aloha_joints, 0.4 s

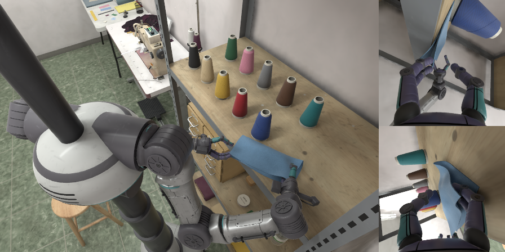R joints -19 11 -95 113 -98 -84 128, 156 -466 32, 92 -7 -39, -39 6 -92, 26, tips 0 -19 96, 8 19 97, -8 18 97. L joints 41 -14 87 82 -13 18 77, 189 -290 28, 15 -98 -13, 38 -6 92, 26, tips 0 19 96, 8 -18 97, -8 -18 97. Torso joints 677. Camera -204 -333 613, 59 25 -77, 30 -95 -8
[0.722, -0.244, 1.526, 1.432, -0.229, 0.308, 1.350, 0.31, 0.000, 0.019, 0.096, 0.008, -0.018, 0.097, -0.008, -0.018, 0.097, -0.324, 0.190, -1.657, 1.967, -1.710, -1.472, 2.225, 0.31, 0.000, -0.019, 0.096, 0.008, 0.019, 0.097, -0.008, 0.018, 0.097, 0.677]

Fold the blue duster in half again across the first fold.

[0.717, -0.121, 1.517, 1.608, -0.230, 0.361, 1.341, 0.31, 0.000, 0.019, 0.096, 0.008, -0.018, 0.097, -0.008, -0.018, 0.097, -0.383, 0.161, -1.563, 1.969, -1.623, -1.526, 2.191, 0.31, 0.000, -0.019, 0.096, 0.008, 0.018, 0.097, -0.008, 0.018, 0.097, 0.677]
